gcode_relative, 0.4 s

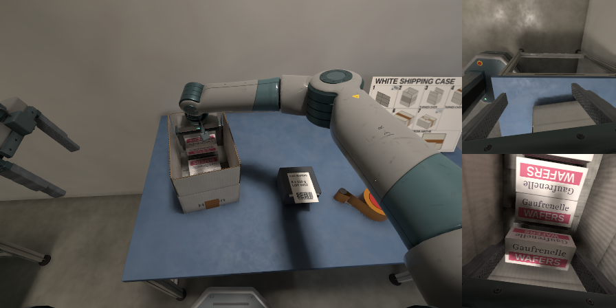R 669 117 872, 25 6 -97, -22 98 0, 116. L 428 408 1046, 5 -20 -98, 97 22 0, 128. Base. Head 0 50. Camera 133 3 1456, 64 0 -77, 0 -100 0

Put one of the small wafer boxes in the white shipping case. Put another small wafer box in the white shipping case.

T1 G91 G1 X0.0 Y0.1 Z-10.6 A0.0 B0.0 C0.0 S111.0
